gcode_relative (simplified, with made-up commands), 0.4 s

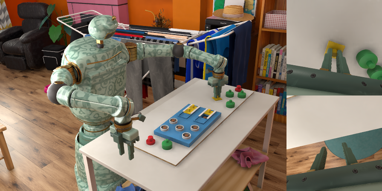R 642 -360 106, 0 0 -100, 100 -1 0, 41. L 623 444 33, 0 0 -100, 48 88 0, 13. Base. Camera 1309 -978 786, -60 67 -43, 76 65 -6

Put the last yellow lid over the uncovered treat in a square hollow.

T2 G91 G1 X3.1 Y-10.3 Z29.3 A-0.5 B0.0 C1.5 S0.0
